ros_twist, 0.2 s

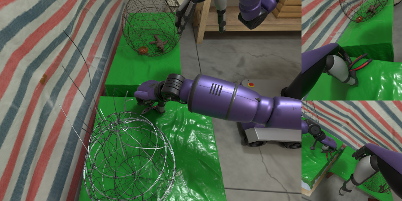R 763 36 353, 0 0 -100, 100 0 0, 168, tips 26 -18 216, 37 182 218, 7 183 219, -22 184 213, -49 181 180. L 989 247 7, 3 -4 -100, -70 72 -5, 20, tips 29 -49 196, 29 -114 197, 11 -78 113, -17 -74 101, -38 -72 91. Camera 926 835 762, 8 -64 -77, -100 -7 -5

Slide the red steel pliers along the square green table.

right_twist: {linear: {x: 0.000, y: 0.000, z: 0.000}, angular: {x: 0.00, y: 0.00, z: 0.00}}
right_gripper: {position: 0.168}
right_thumb: {thumb_x: 0.000, thumb_y: 0.000, thumb_z: 0.000}
right_index: {index_x: 0.000, index_y: 0.000, index_z: 0.000}
right_middle: {middle_x: 0.000, middle_y: 0.000, middle_z: 0.000}
right_ring: {ring_x: 0.000, ring_y: 0.000, ring_z: 0.000}
right_little: {little_x: 0.000, little_y: 0.000, little_z: 0.000}
left_twist: {linear: {x: -0.017, y: 0.008, z: -0.001}, angular: {x: 0.00, y: 0.00, z: 0.00}}
left_gripper: {position: 0.005}
left_thumb: {thumb_x: 0.000, thumb_y: 0.000, thumb_z: 0.000}
left_index: {index_x: 0.000, index_y: 0.000, index_z: 0.000}
left_middle: {middle_x: 0.000, middle_y: 0.003, middle_z: 0.017}
left_ring: {ring_x: 0.001, ring_y: 0.005, ring_z: 0.019}
left_little: {little_x: 0.001, little_y: 0.004, little_z: 0.014}
